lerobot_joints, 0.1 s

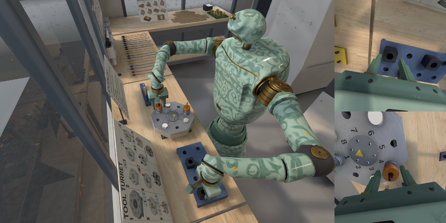R joints 101 19 -94 84 124 -103 9, 537 -67 923, 0 1 -100, 100 -3 0, 53. L joints 109 73 -107 96 121 -96 52, 478 447 902, 0 0 -100, -1 -100 0, 48. Torso joints 270. Base. Camera 674 628 1621, -18 -66 -73, -96 29 -3
{"right_j1.pos": 101.3, "right_j2.pos": 19.3, "right_j3.pos": -94.3, "right_j4.pos": 84.5, "right_j5.pos": 123.5, "right_j6.pos": -103.3, "right_j7.pos": 9.2, "right_grip.pos": 48, "left_j1.pos": 108.8, "left_j2.pos": 72.7, "left_j3.pos": -107.3, "left_j4.pos": 96.4, "left_j5.pos": 120.5, "left_j6.pos": -96.4, "left_j7.pos": 52.1, "left_grip.pos": 43, "t1.pos": 270.0, "forward.pos": 0.0, "left.pos": 0.0, "turn_left.pos": 0.0}

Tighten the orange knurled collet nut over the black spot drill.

{"right_j1.pos": 97.6, "right_j2.pos": 19.7, "right_j3.pos": -89.0, "right_j4.pos": 85.0, "right_j5.pos": 122.0, "right_j6.pos": -108.3, "right_j7.pos": -18.3, "right_grip.pos": 48, "left_j1.pos": 108.8, "left_j2.pos": 72.7, "left_j3.pos": -107.3, "left_j4.pos": 96.4, "left_j5.pos": 120.5, "left_j6.pos": -96.4, "left_j7.pos": 52.1, "left_grip.pos": 43, "t1.pos": 270.0, "forward.pos": 0.0, "left.pos": 0.1, "turn_left.pos": 0.0}
